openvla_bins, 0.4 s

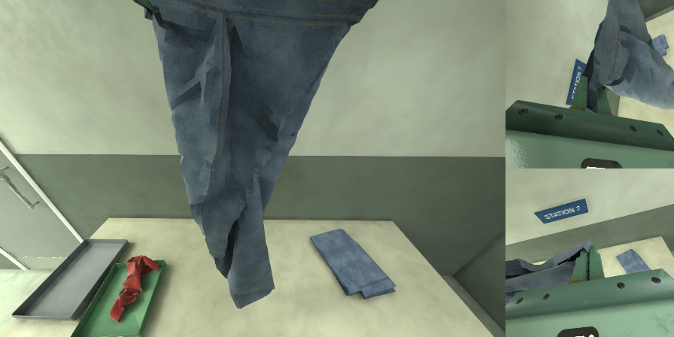R 175 -259 251, 1 6 100, 100 1 -2, 3. L -153 -262 254, 65 5 76, 0 100 -7, 10. Base. Head 0 31. Camera 1819, 0 -85 -52

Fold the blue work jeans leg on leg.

128 128 128 128 128 128 11 128 128 128 128 128 128 12 128 128 128 128 128
